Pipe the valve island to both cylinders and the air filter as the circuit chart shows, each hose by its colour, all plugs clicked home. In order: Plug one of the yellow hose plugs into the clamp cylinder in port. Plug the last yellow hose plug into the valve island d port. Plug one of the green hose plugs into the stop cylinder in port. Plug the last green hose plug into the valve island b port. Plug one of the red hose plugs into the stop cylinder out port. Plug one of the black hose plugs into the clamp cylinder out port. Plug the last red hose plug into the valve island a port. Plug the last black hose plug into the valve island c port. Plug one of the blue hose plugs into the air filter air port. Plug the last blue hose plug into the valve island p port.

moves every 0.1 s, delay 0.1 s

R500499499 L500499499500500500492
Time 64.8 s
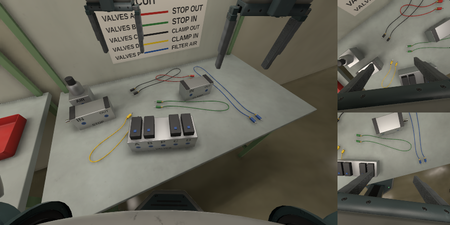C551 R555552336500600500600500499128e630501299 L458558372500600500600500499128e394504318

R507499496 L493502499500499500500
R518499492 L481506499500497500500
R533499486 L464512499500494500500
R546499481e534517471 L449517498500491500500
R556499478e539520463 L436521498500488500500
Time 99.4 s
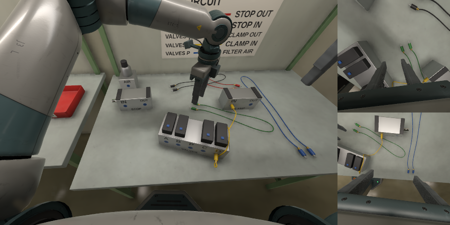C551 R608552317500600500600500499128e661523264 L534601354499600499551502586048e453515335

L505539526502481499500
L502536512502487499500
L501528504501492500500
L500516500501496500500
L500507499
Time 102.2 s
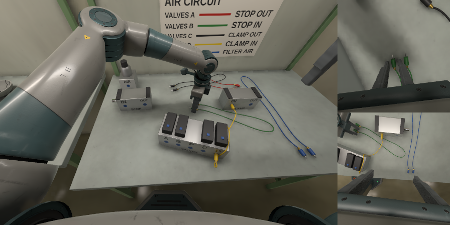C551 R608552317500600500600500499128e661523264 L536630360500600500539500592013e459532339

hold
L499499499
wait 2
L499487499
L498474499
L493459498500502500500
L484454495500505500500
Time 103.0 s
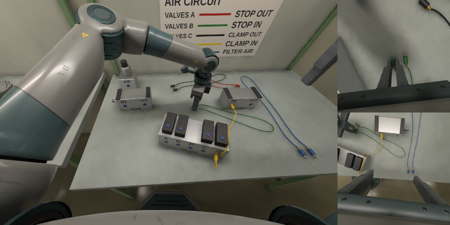C551 R608552317500600500600500499128e661523264 L535625360500600500539500592013e457528338

L466464491500511500500e465476498
L450481487499516500500e450483499
L439494484499520500500e440490499
L435499484499521500500e438495497
L434499483499522500500e437499495
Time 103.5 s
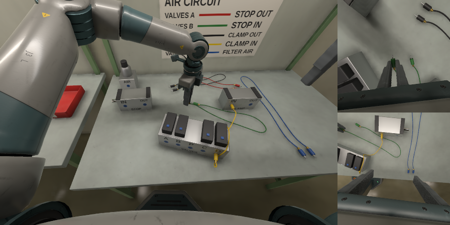C551 R608552317500600500600500499128e661523264 L518614356501600501557499582013e435520337

L434499483499522501500e438500492
L434499483499522501500e438499488
L434500483499521501500
L434500484499521501500
L434500484499521501500
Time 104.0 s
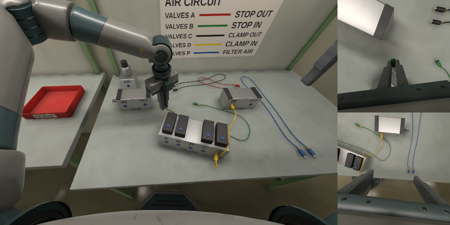C551 R608552317500600500600500499128e661523264 L490614349501600500581499559013e407519331

L434499484500522500500e439504474
L435499483500522500500
L435499483500522500500
L436501485499521501500
L443508495499518501500
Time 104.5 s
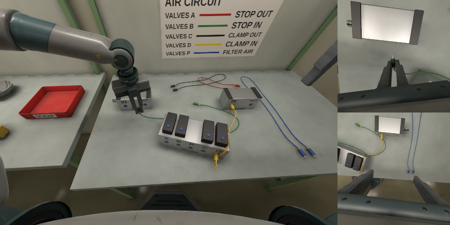C550 R608552317500600500600500499128e661524264 L461614342501600500596499529013e380523317

L454516505499514501500e469515480
L470520513500509501500
L484519515
L494512510
hold
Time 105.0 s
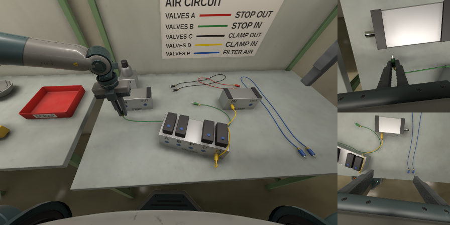C550 R608552317500600500600500499128e662524264 L446621345500600499599500513013e372528313

hold
hold
hold
L501499504500501500500
L503499508500502500500
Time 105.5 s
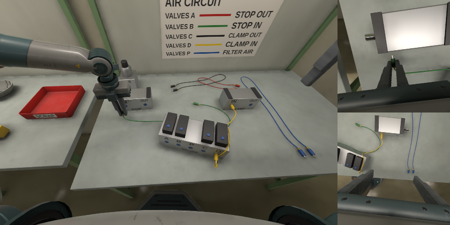C550 R608552317500600500600500499128e661524264 L446622346500600499599500513013e372529313

L502499510
L501499508
L499499506
L499499505
L499500506
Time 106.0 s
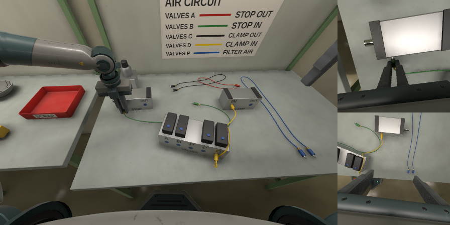C551 R608552317500600500600500499128e661524264 L447622349500600499599500511013e373529314

L499500507
hold
hold
hold
L498501509
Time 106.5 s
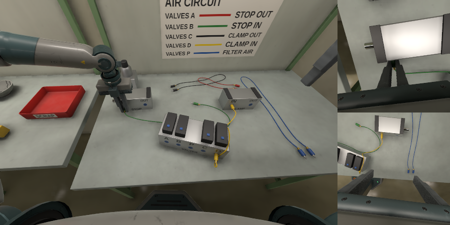C550 R608552317500600500600500499128e661524264 L446622351500600499599500511013e374529315

L497502514
L497503514
L497503512
hold
L498502506
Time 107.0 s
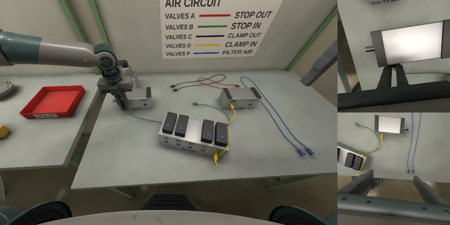C550 R608552318500600500600500499128e661524265 L446622355500600498599500511013e375530317

L498501502
L499499498
L499499497
hold
hold
hold
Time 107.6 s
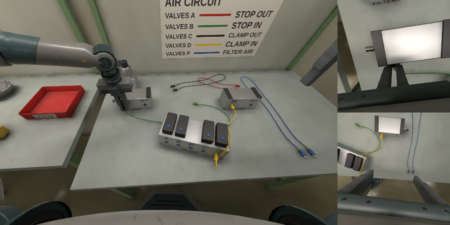C551 R608552317500600500600500499128e661523264 L446622353500600499599500511013e374530315

hold
L499499497500500500517
hold
hold
hold
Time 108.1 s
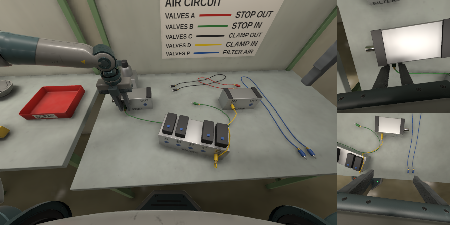C551 R608552317500600500600500499128e661524264 L446622353500600500599500511030e374530315

L500497499
L500488497e501491498
L500475494500499500500
L501459491500494500500
L505449490500488500518
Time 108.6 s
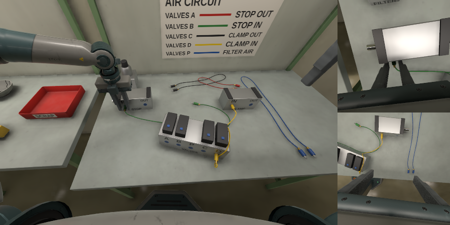C551 R608552317500600500600500499128e661523264 L446618352500600499599500511030e374527314

L523453494500482500500e517471503
L544464501500479500500e537472518
L563479508499477500500e555477531
L572490514499477500500e565483536
L576497515500478500500e571489536
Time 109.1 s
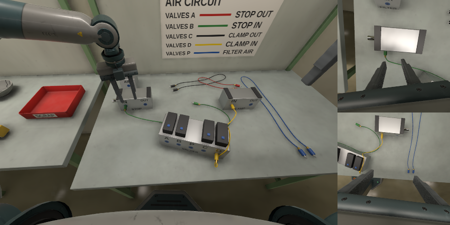C550 R608552317500600500600500499128e662523264 L459601352500600500593500536048e384515317

L577499516501478500500e573492532
L577500515501478499500e574496528
L577500516501478499500e575499523
L577500516501478499500e576502519
L577500517501478499500e578505515
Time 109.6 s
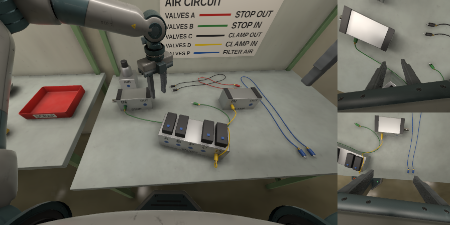C551 R608552317500600500600500499128e661523264 L496600360500600499573501568048e422511332

L577499516501478499500e578506510
L576500516501478499500e579510506
L571506515501478499500e576515503
L564515514501479499500
L547527511501481499500
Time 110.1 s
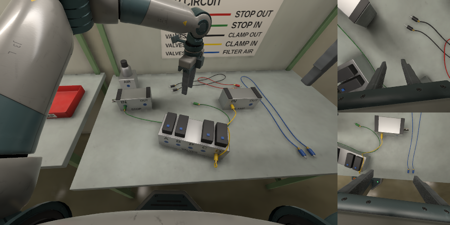C551 R608552317500600500600500499128e661523264 L529601367499600499546501589048e455516335

L530535507502484499500
L513535504502487499500
L504529502501492499500
L500517500501496499500
hold
